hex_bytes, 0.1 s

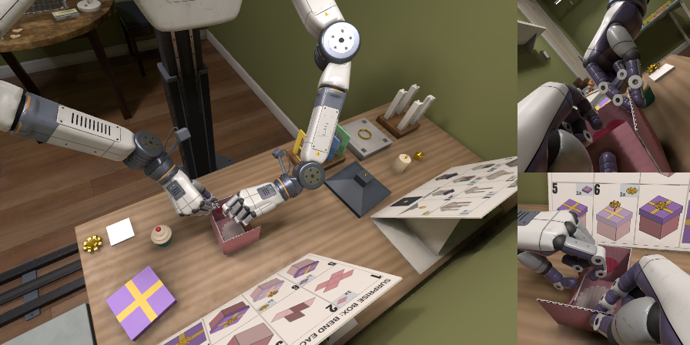R -69 605 343, 57 79 23, 38 -1 -92, 0, tips 16 43 124, 17 53 125, 6 45 63, -10 43 55, -22 42 51. L -17 618 312, -52 82 -26, 73 58 36, 15, tips 17 -26 107, 17 -68 108, 6 -44 74, -10 -40 66, -22 -39 60. Camera 687, 6 80 60, 100 -8 0

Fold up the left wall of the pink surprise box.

800800800800800800FFF8008008008008008008008008008008008008008008007F37FA84F800800800DA2800800800800800800800800800800800800800800800
